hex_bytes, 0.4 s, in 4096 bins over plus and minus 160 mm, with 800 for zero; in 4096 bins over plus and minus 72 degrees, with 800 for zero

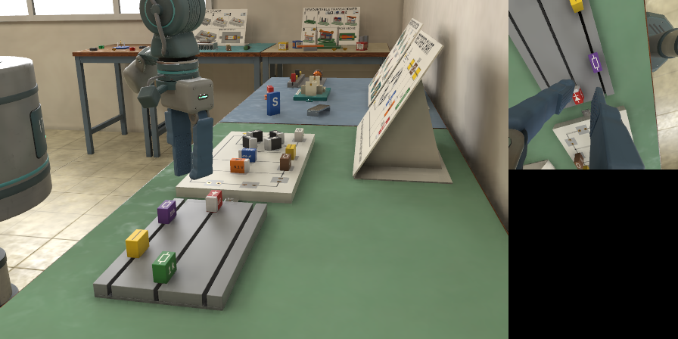R -118 263 794, 1 100 2, -68 -1 73, 32. Base. Camera 356, -1 32 95, 100 2 0

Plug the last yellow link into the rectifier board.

CC862782680A8004D8A5B800800800
